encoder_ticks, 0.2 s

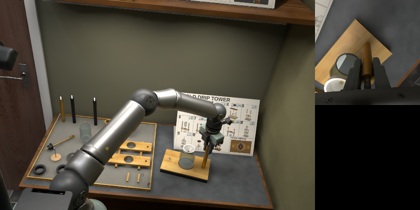R joints 30 64 -40 62 39 65 -14, 490 -504 927, 1 -1 -100, -80 -60 0, 18. Torso joints 584. Base. Camera -552 -232 1910, 81 -1 -59, 4 -100 8
2384,2781,1596,2753,2496,2791,1884,18,584,0,0,2048

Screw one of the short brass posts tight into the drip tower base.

2381,2784,1587,2753,2503,2802,1939,13,584,0,0,2048
